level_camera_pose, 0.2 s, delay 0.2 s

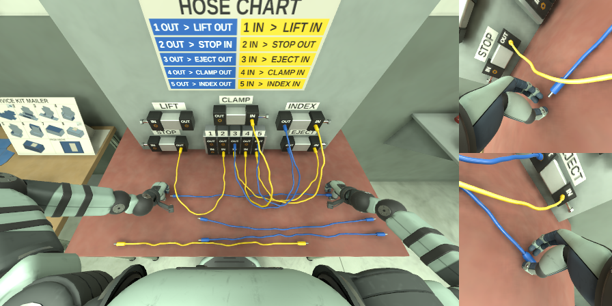R 451 713 287, 8 100 0, 6 0 100, 21, tips 12 22 104, 20 56 105, 5 56 105, -8 34 55. L -288 713 281, -8 100 3, 1 3 -100, 17, tips 13 -25 104, 20 -54 105, 5 -56 105, -8 -34 56. Base. Head 0 54. Camera 1545, 0 81 58, 100 0 0
R613678322508600500506500600021t500500500i500500500m500500500r500500500 L428678320492600503501503400017t500500500i500500500m500500500r500500500 B500500500 E500500

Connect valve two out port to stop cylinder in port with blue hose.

R613681321508600499506500600021t501501500i500501500 L434679320492600502500502400024t500506501i500497500
